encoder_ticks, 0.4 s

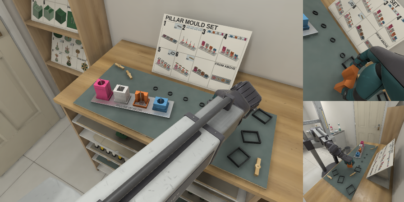R joints 1 83 93 29 -58 -53, 691 76 90, 0 0 -100, 75 67 0, 51, tips 15 13 122, 24 79 123, 6 79 123, -8 28 67, -17 30 58. Torso joints 708. Base. Camera 158 -107 710, 46 49 -74, 70 -71 -3
2060,2994,93,2378,1390,1446,51,15,13,122,24,79,123,6,79,123,-8,28,67,-17,30,58,708,0,0,2048

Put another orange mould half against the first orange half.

2060,2999,92,2377,1385,1449,36,16,30,119,22,69,122,6,68,120,-8,29,63,-17,31,57,708,0,0,2048
